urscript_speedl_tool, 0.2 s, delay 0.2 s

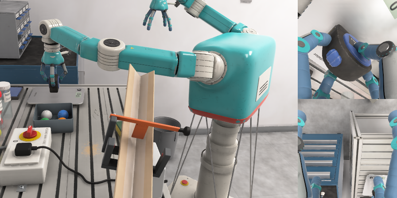R 62 271 1448, 0 100 0, -55 0 -83, 126, tips 0 -73 123, 72 0 123, 0 72 123, -72 0 123. L -355 474 1166, 0 100 0, 98 0 19, 26, tips 0 21 122, 37 0 123, 0 -19 123, -38 0 123. Camera 558, 3 41 91, 100 -8 0

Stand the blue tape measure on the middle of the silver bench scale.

speedl(in_tool([0.000, 0.000, 0.000, 0.00, 0.00, 0.00]), a=5) # right
rq_move(0) # right
set_thumb([0.000, 0.000, 0.000]) # right
set_index([0.000, 0.000, 0.000]) # right
set_middle([0.000, 0.000, 0.000]) # right
set_ring([0.000, 0.000, 0.000]) # right
speedl(in_tool([0.001, 0.000, 0.030, 0.00, 0.00, 0.00]), a=5) # left
rq_move(232) # left
set_thumb([0.000, 0.000, 0.000]) # left
set_index([0.000, 0.000, 0.000]) # left
set_middle([0.000, 0.000, 0.000]) # left
set_ring([0.000, 0.000, 0.000]) # left
